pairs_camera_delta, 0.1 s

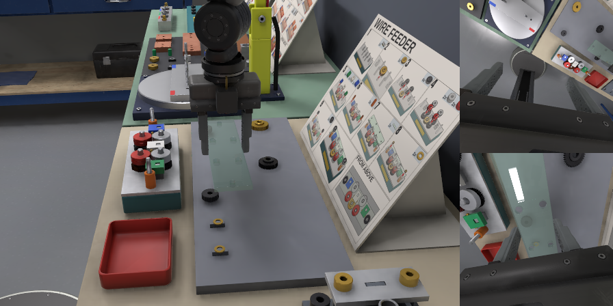R -8 -13 861, 1 89 47, 99 -6 10, 57. L -174 -470 1015, 2 88 47, 38 43 -82, 110. Camera 504, -2 -88 -47

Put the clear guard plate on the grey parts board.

R: position x=+28 y=+14 z=-14 rotation rx=+0.0 ry=+0.2 rz=-0.1 grip=-5 | L: position x=+0 y=+0 z=+0
